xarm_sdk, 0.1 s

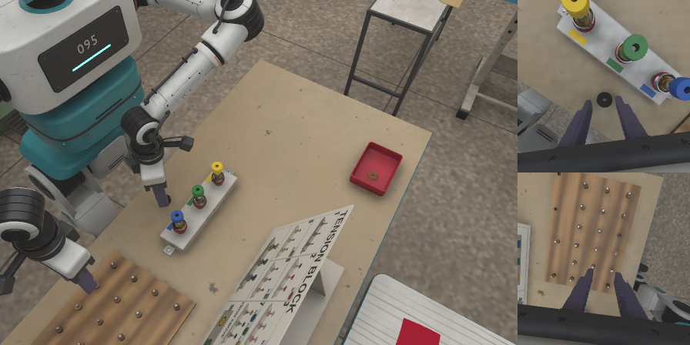R 384 -321 139, 0 0 -100, -99 -13 0, 42. L 317 -46 27, 0 0 -100, 76 -65 0, 46. Base. Camera 801 -361 915, -30 48 -83, 82 58 3
right.set_servo_cartesian([383.9, -321.1, 139.3, -179.9, -0.2, -82.6])
right.set_gripper_position(277)
left.set_servo_cartesian([316.7, -45.5, 26.8, -179.8, -0.1, 49.3])
left.set_gripper_position(305)
base.move(0.0, 0.0, 0.0)

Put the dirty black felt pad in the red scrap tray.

right.set_servo_cartesian([384.1, -321.0, 139.2, -179.9, -0.2, -82.6])
left.set_servo_cartesian([317.4, -46.2, 18.8, -180.0, -0.1, 49.3])
